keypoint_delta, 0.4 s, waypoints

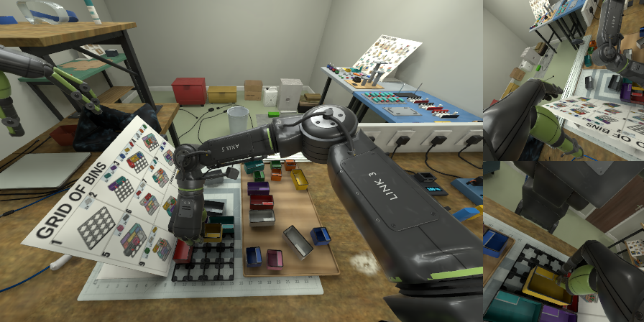R -109 453 171, 4 100 -4, -11 -4 -99, 0, tips 15 41 125, 16 53 126, 7 45 65, -10 42 58, -22 41 52. L -347 155 278, 0 100 0, -69 0 -72, 96, tips 15 12 123, 21 -106 124, 4 -106 125, -13 -107 122, -28 -104 102. Base. Camera 542, 0 69 72, 100 0 0

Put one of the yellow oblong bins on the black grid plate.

R501532500498499500498499500t501509497i501491497m500500500r500500500l501499501 L501500500500500500500500500 B500500500
